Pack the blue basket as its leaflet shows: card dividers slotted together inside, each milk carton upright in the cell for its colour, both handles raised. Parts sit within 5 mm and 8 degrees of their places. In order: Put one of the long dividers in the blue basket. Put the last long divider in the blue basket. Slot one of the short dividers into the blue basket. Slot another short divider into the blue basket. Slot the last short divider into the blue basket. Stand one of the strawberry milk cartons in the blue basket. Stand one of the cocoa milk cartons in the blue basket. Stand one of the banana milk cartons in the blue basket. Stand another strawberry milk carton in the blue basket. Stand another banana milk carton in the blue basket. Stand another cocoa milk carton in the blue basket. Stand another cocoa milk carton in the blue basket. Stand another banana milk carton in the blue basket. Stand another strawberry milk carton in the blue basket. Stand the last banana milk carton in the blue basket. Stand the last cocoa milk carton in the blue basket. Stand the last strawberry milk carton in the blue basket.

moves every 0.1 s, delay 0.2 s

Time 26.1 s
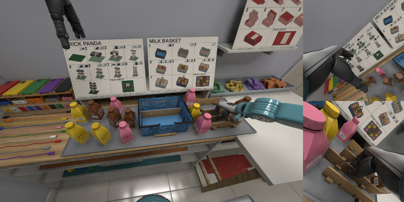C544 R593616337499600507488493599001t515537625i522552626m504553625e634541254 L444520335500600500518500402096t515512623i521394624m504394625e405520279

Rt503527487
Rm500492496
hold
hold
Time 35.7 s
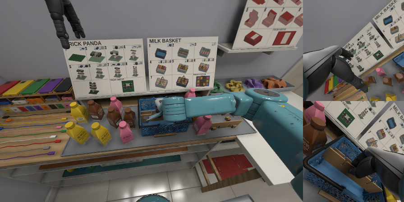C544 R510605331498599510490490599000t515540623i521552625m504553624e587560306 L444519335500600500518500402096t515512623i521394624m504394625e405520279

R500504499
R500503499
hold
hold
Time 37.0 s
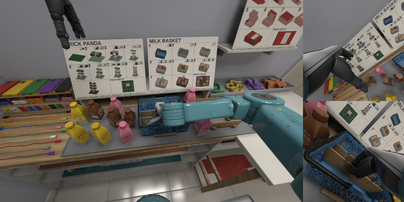C544 R511610331498599510490490599000t515540623i521552625m504553624e587563305 L444519335500600500518500402096t515512623i521394624m504394625e405520279

R500508500
R500507500
R500504500
R500502500
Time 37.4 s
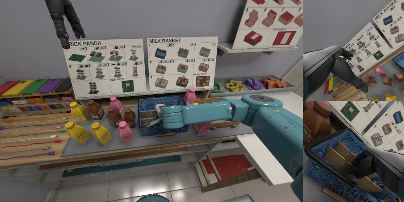C544 R511614331498599510490490599000t515540623i521552625m504553624e587565304 L444519335500600500518500402096t515512623i521394624m504394625e405520279

hold
R500501501i498481491m500493497
hold
R500500500
Rt502519492i497486494m501495498
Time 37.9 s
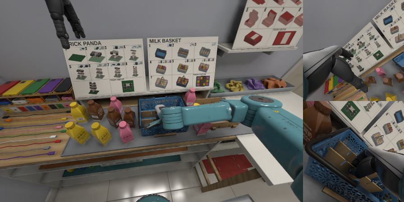C544 R511615331498599510490490599000t515540623i521552625m504553624e587566304 L444519335500600500518500402096t515512623i521394624m504394625e405520279

R500501500t500507498i498495498m500498499
Rt500499500i500501500m500501500
Rt500499500i501501500
R501500500500499499500t500499500i501502500m500502500
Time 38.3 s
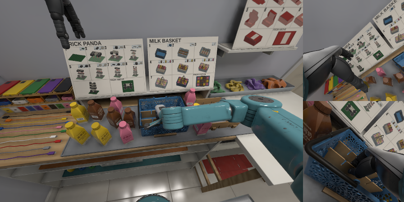C544 R511615331498599510490489599000t515540624i521552626m504553625e587566304 L444519335500600500518500402096t515512623i521394624m504394625e405520279

R500495499t500498500i500502500m500502500
R500488498t500494500i501509500m500506500e500492503
R500480499t500491500i500510499m500508500e500488504
R501475500t500494500i499508499e501486504
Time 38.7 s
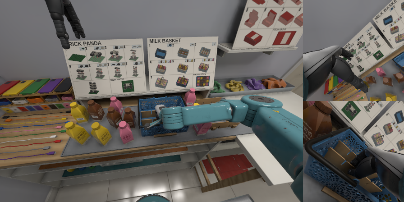C544 R511614331499599510490490599002t515537624i522555626m503555625e588565304 L444519335500600500518500402096t515512623i521394624m504394625e405520279

R500475501i499503500m501504500e499487504
R499479501
R498483502
R499487501
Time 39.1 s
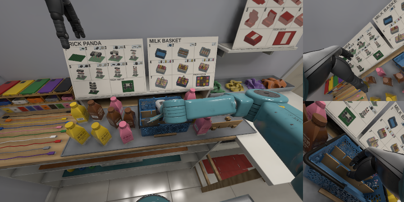C544 R511605331499599511489489599018t515530624i522564625m504563625e588560306 L444519335500600500518500402096t515512623i521394624m504394625e405520279

R500493500
hold
R500500500
hold
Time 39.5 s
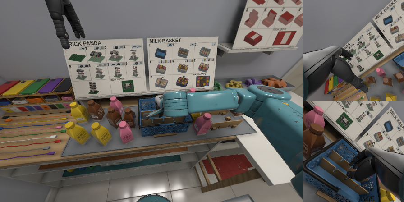C544 R511599331499599510489489599018t515530624i521563625m504564625e587558307 L444519335500600500518500402096t515512623i521394624m504394625e405520279

R500499500
R501492500
R503483499
R505471498
R508464498e506479501
R518466499e516479496
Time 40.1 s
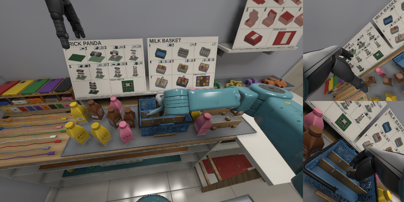C544 R511596331499599511489489599018t515530624i521563625m504564625e587556307 L444519335500600500518500402096t515512623i521394624m504394625e405520279

R531474499e530484488
R544485498e543490477
R551494497e551494467
R552499497499500500500
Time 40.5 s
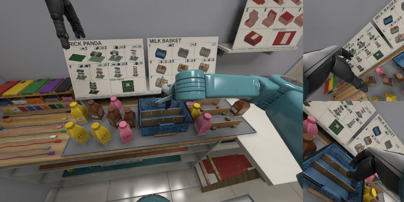C544 R517583330499599511489489599018t515530624i521563625m504564625e595548305 L444519335500600500518500402096t515512623i521394624m504394625e405520279

R551500498
R552500499
R553500498499500500500
R553501497499499500500
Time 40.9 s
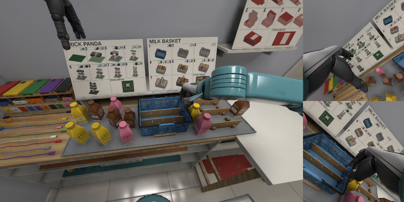C544 R540581329499599510489490599018t515530624i521563625m504564625e616547289 L444520335500600500518500402096t515512623i521394624m504394625e405521279

R552503496
R553503498
R555502499499500499500
R556501498e510490447
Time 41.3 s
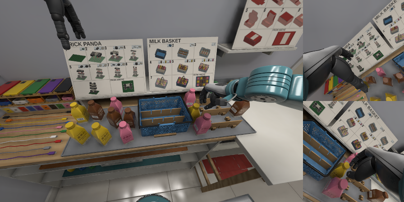C544 R562582328498600509488491599018t515530624i521563625m504564625e631542265 L444520335500600500518500402096t515512623i521394624m504394625e405520279

R553503497e506493452
R546511497
R537521498
R527533498499500500500
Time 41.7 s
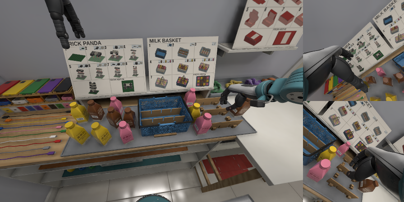C544 R586582327499600508488492599018t515530624i521563625m504564625e636537242 L444519335500600500518500402096t515512623i521394624m504394625e405520279

R519540499
R511540499
R506535499
R504528500
